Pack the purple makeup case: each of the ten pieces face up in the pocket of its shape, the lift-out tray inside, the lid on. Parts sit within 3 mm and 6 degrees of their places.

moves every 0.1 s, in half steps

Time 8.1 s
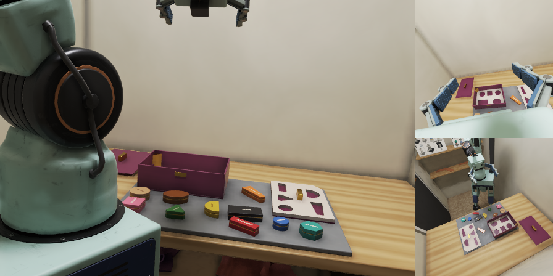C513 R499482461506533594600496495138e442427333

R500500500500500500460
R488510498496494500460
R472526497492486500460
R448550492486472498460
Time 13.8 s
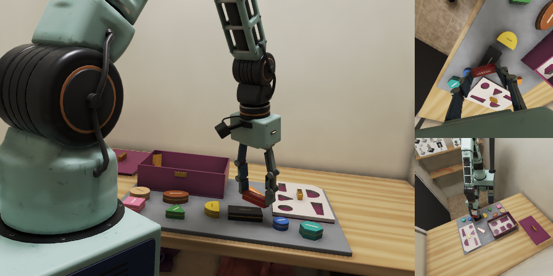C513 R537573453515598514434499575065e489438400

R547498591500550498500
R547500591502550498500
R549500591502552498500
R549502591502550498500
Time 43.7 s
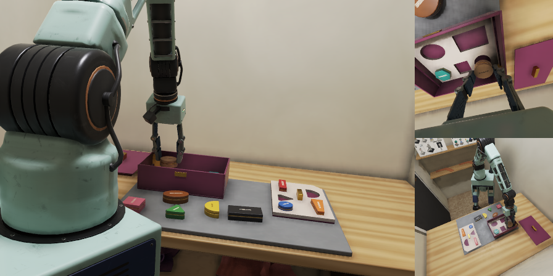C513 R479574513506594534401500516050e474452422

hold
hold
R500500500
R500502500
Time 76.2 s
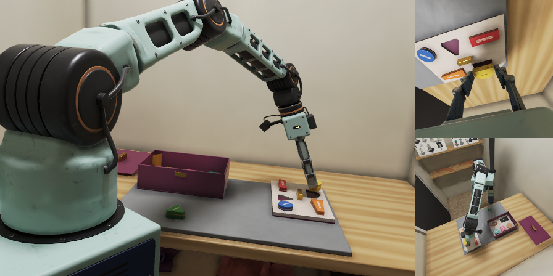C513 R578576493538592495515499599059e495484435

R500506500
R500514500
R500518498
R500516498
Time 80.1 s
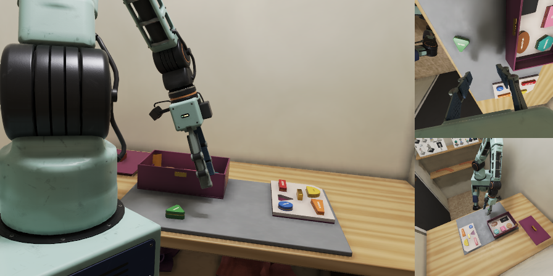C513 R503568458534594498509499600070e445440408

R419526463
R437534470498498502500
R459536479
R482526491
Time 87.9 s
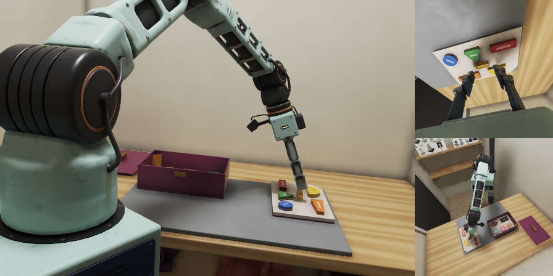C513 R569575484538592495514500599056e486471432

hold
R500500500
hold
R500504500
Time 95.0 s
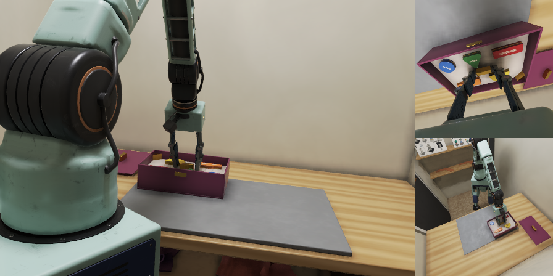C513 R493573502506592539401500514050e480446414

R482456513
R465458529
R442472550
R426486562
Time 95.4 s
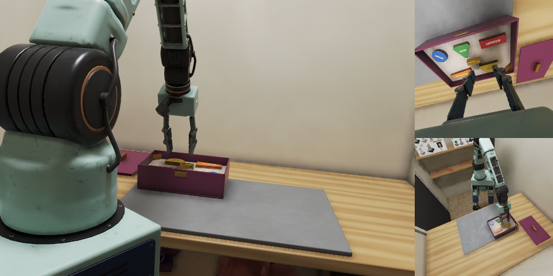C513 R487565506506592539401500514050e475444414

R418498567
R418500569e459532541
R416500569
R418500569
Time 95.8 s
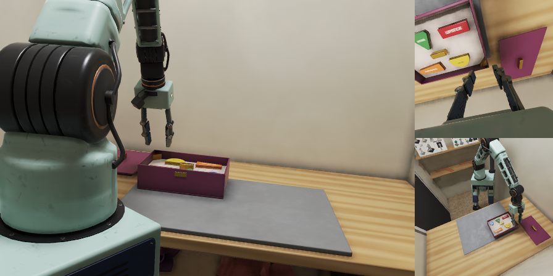C513 R467564523506592538401500514050e465451423

R416500569
R418502569
R420512569
R422524566
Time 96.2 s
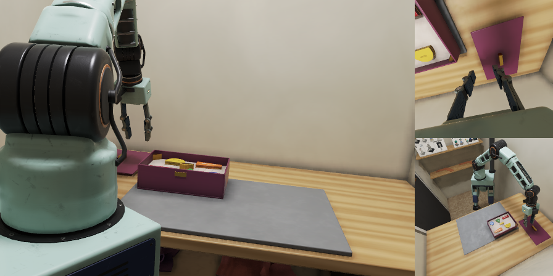C513 R449565538506592538401500514050e455464433

R432542558
R445552546
R467552529
R486540514
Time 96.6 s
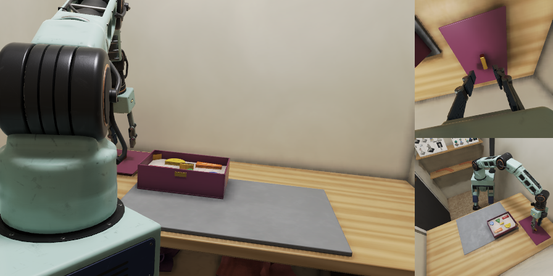C513 R437574547506593537401501514050e448481440

R496522506
hold
hold
hold
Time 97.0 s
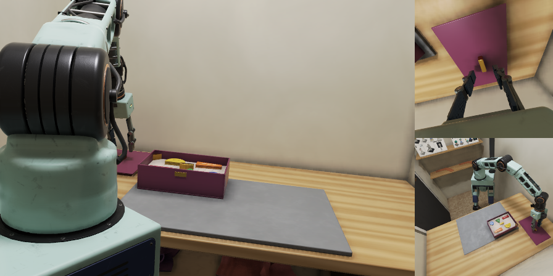C513 R436578549506592538401500514050e447483441

R502510500502500500480
R502520500
R500526500
R500528500
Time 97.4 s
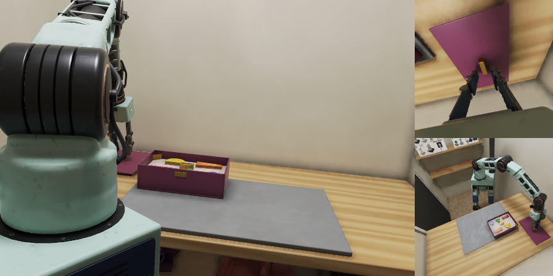C513 R437582549506592539401500514031e447484441

R500524500
R500518500
R500510500
hold
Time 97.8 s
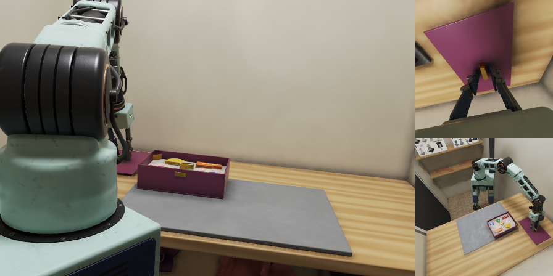C513 R437586549506592539401500514030e447486442

hold
hold
R500500500500502500470
hold
hold
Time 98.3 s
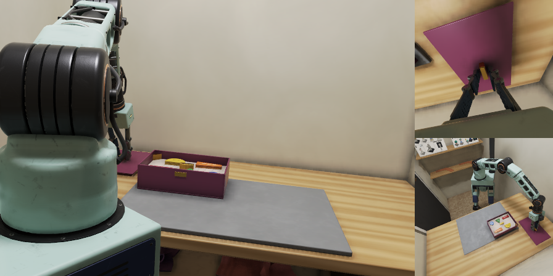C513 R437586549506592539401500515020e447487442

hold
hold
hold
R500490500
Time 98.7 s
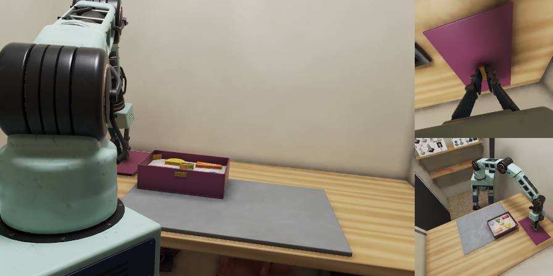C513 R437586549506592539401500515013e447487442

R502476500500504500500
R508450496500514500500
R518428487500528500500
R529418475500542500500
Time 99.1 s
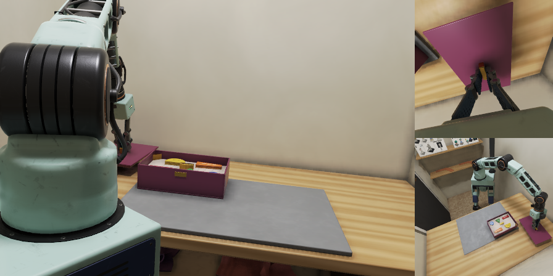C513 R439576547510592538403500526013e445480440

R547424461500550500500
R560440450500556498500
R572460442498562498500
R574478438498564500500
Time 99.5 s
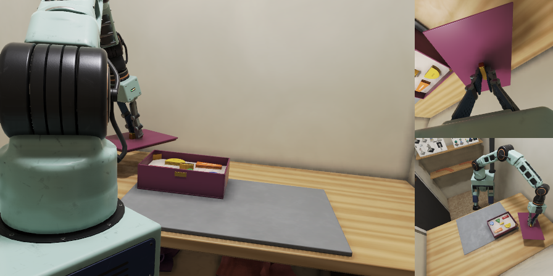C513 R451563537525592531422500563013e441469433

R578492436498564500500
R576498436498564500500
R578500436498564498500
R578500436500562498500
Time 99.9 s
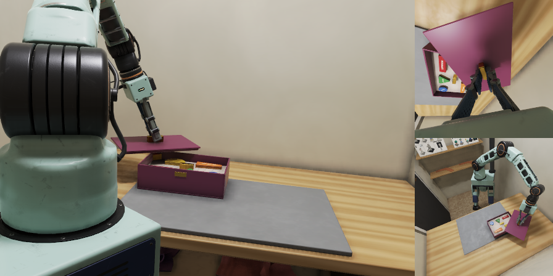C513 R466562525535592518456499590013e441465431

R580500433500560498500
R578500434498556500500
R574498438498548500500
R562498448500536500500
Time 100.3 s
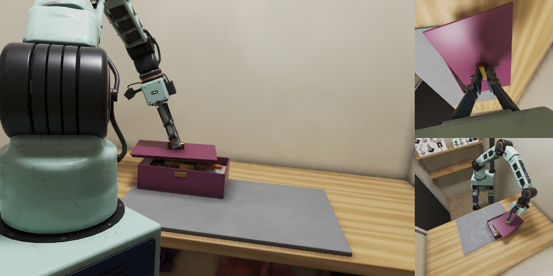C513 R485562509539592499502500600013e444462430

R545498463500524498500
R525500477498514498500
R510500492
R502500500500500500500
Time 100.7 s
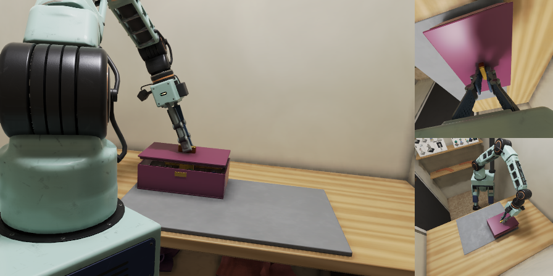C513 R491562503539592494515500599013e446461430

hold
hold
R500502500
R500508500
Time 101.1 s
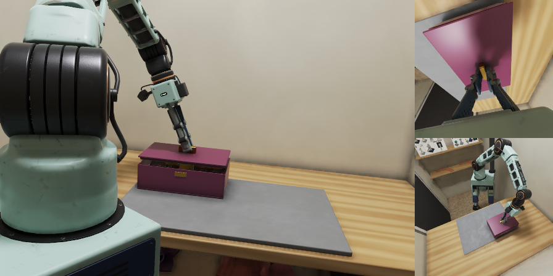C513 R491563503539592494514500599013e446461430

R500510500
R498510500
R498510500
R500508500
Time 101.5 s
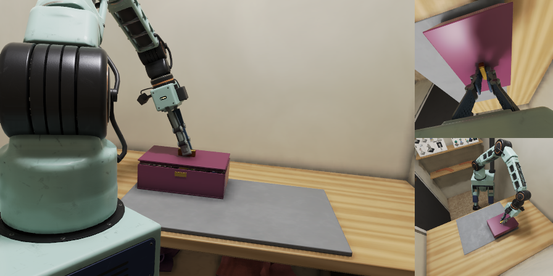C513 R491565503539592494514500599013e445462430

R500508500
R500506500
R500506500
R500506500500500500500
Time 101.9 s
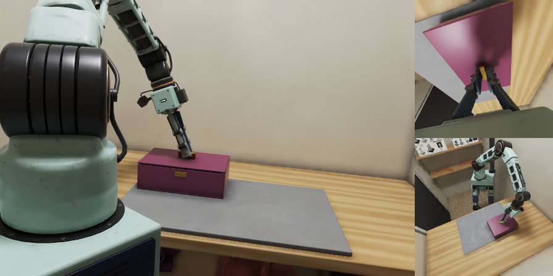C513 R491567503539592494514500599013e445463431

R500504500
hold
hold
R500502500500500500525
hold
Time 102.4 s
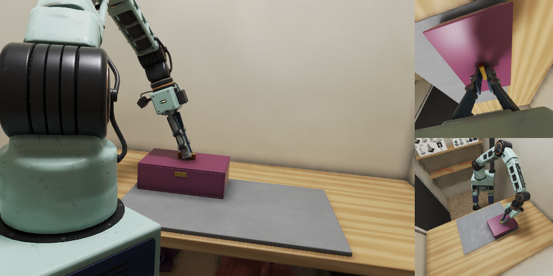C513 R491567503539592494514500599016e445463431

hold
R500500500
hold
hold
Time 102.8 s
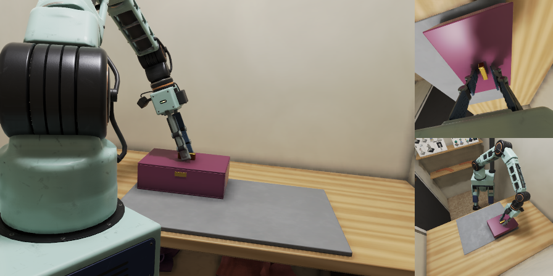C513 R491567503539592494514500599039e445464431

R500490500
R502474500
R500450500
R494426500
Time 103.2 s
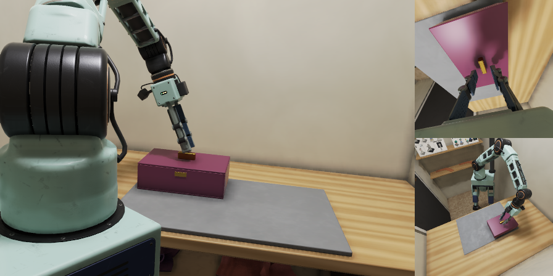C513 R491559503539592494514500599039e446461429

R484414503
R476414503
R468430505
R466458505
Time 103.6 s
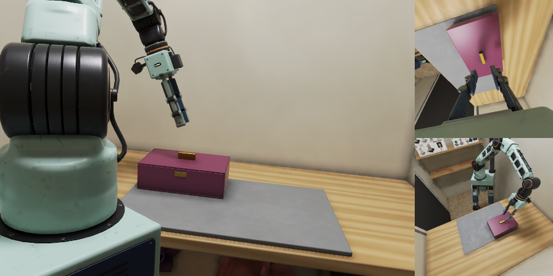C513 R485543504539592495514500599039e445455425

R476482505
R490496502
hold
hold
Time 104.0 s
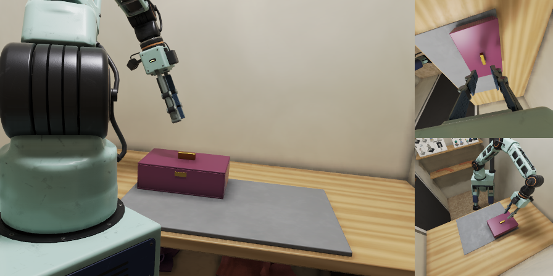C513 R483541504539592494514500599039e444455424

hold
R500500500
hold
hold
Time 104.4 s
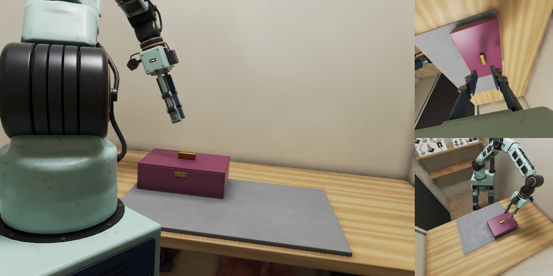C513 R483541504539592494514500599039e444455424

hold
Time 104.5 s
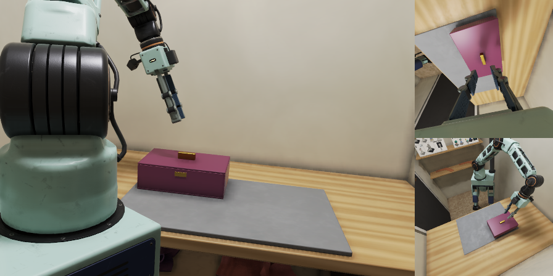C513 R483541504539592494514500599039e444455424

hold
hold
hold
hold
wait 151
done
